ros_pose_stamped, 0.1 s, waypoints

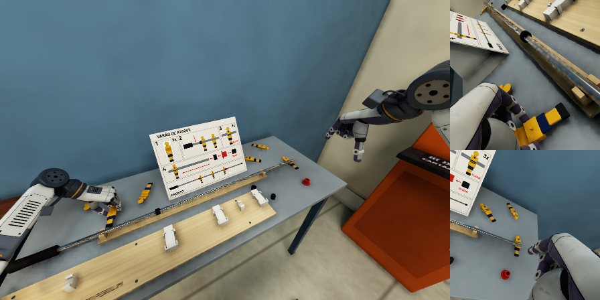R 468 -414 323, 0 0 -100, 100 0 0, 72, tips 15 -12 123, 15 106 124, 6 44 75, -10 40 66, -21 39 60. L 556 398 16, -1 0 -100, -22 98 0, 15, tips 15 -25 124, 15 -67 125, 6 -43 72, -10 -40 64, -21 -39 58. Base. Camera 137 -12 574, 81 -11 -57, -13 -99 0
right_pose: {position: {x: 0.4684, y: -0.4138, z: 0.3225}, orientation: {x: 0.707, y: 0.707, z: 0.000, w: 0.000}}
right_gripper: {position: 0.0720}
right_thumb: {thumb_x: 0.0151, thumb_y: -0.0123, thumb_z: 0.1230}
right_index: {index_x: 0.0154, index_y: 0.1055, index_z: 0.1238}
right_middle: {middle_x: 0.0060, middle_y: 0.0438, middle_z: 0.0747}
right_ring: {ring_x: -0.0097, ring_y: 0.0398, ring_z: 0.0663}
right_little: {little_x: -0.0215, little_y: 0.0390, little_z: 0.0599}
left_pose: {position: {x: 0.5563, y: 0.3984, z: 0.0162}, orientation: {x: 0.109, y: -0.994, z: -0.001, w: 0.003}}
left_gripper: {position: 0.0153}
left_thumb: {thumb_x: 0.0151, thumb_y: -0.0251, thumb_z: 0.1242}
left_index: {index_x: 0.0153, index_y: -0.0675, index_z: 0.1253}
left_middle: {middle_x: 0.0063, middle_y: -0.0435, middle_z: 0.0722}
left_ring: {ring_x: -0.0097, ring_y: -0.0401, ring_z: 0.0637}
left_little: {little_x: -0.0214, little_y: -0.0391, little_z: 0.0577}
base: {forward: 0.0000, left: 0.0000, turn_left: 0.000}

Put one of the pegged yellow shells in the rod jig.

right_gripper: {position: 0.0708}
right_thumb: {thumb_x: 0.0149, thumb_y: -0.0119, thumb_z: 0.1231}
right_index: {index_x: 0.0156, index_y: 0.1056, index_z: 0.1242}
right_middle: {middle_x: 0.0058, middle_y: 0.0431, middle_z: 0.0754}
right_ring: {ring_x: -0.0098, ring_y: 0.0398, ring_z: 0.0661}
right_little: {little_x: -0.0213, little_y: 0.0390, little_z: 0.0598}
left_pose: {position: {x: 0.5564, y: 0.3983, z: 0.0517}, orientation: {x: 0.113, y: -0.994, z: 0.000, w: -0.001}}
left_gripper: {position: 0.0011}
left_thumb: {thumb_x: 0.0150, thumb_y: -0.0305, thumb_z: 0.1230}
left_index: {index_x: 0.0159, index_y: -0.0615, index_z: 0.1242}
left_middle: {middle_x: 0.0063, middle_y: -0.0435, middle_z: 0.0677}
left_ring: {ring_x: -0.0097, ring_y: -0.0400, ring_z: 0.0595}
left_little: {little_x: -0.0207, little_y: -0.0391, little_z: 0.0539}
base: {forward: 0.0001, left: -0.0001, turn_left: 0.000}
